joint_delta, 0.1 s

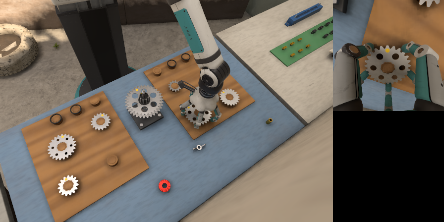R joints -29 66 71 0 42 -47, 620 315 23, 0 0 -100, 25 97 0, 105, tips 0 -65 147, 58 -19 147, 34 47 147, -35 48 147, -58 -20 147. Torso joints 805. Base. Camera 942 21 770, -43 20 -88, 33 94 5

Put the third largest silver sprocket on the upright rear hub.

R500482511500506500485t500500500i494502500m498497500r503496501l506502500 B500500500
